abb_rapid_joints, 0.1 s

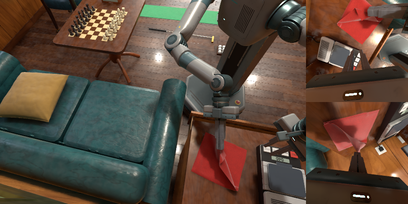R joints 66 -18 -78 79 -152 57 -99, 578 438 888, 46 71 -54, -46 71 54, 2. L joints -14 104 17 111 103 -87 11, 453 548 948, 0 0 -100, -22 -98 0, 22. Torso joints 607. Camera 885 471 1604, -22 -44 -87, -85 52 -5
T_ROB_R: MoveAbsJ [65.8,-17.8,-77.9,79.5,-151.7,56.7,-99.2], vmax, fine, tool0;
T_ROB_R: g_MoveTo 1.6;
T_ROB_L: MoveAbsJ [-14.5,103.6,16.7,110.8,102.8,-86.6,11.5], vmax, fine, tool0;
T_ROB_L: g_MoveTo 21.6;
Set_torso [606.8];

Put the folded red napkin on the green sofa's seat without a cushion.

T_ROB_R: MoveAbsJ [65.7,-17.8,-77.9,79.4,-151.8,56.7,-99.2], vmax, fine, tool0;
T_ROB_R: g_MoveTo 0.0;
T_ROB_L: MoveAbsJ [-9.8,101.8,12.7,110.9,101.7,-88.0,12.1], vmax, fine, tool0;
Set_torso [607.7];
